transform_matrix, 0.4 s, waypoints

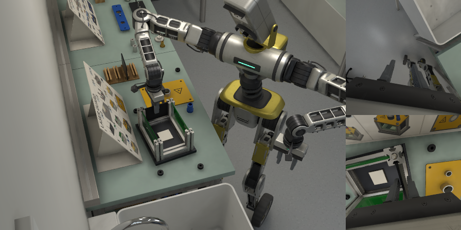R 320 -316 106, 0 1 -100, -56 -83 -1, 20. L 360 300 172, 0 0 -100, -2 -100 0, 44. Base. Camera 1444 483 1475, -59 -37 -72, -53 85 0
right matrix: 0.826 -0.564 0.001 0.320 -0.564 -0.826 0.009 -0.316 -0.004 -0.008 -1.000 0.106; gripper: 0.020
left matrix: 1.000 -0.019 -0.003 0.360 -0.019 -1.000 -0.002 0.300 -0.002 0.003 -1.000 0.172; gripper: 0.044
base: 0.000 0.000 0.000

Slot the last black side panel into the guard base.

right matrix: 0.827 -0.563 -0.007 0.320 -0.563 -0.827 0.000 -0.316 -0.006 0.004 -1.000 0.117
left matrix: 1.000 -0.024 -0.003 0.360 -0.024 -1.000 0.000 0.300 -0.003 0.001 -1.000 0.172
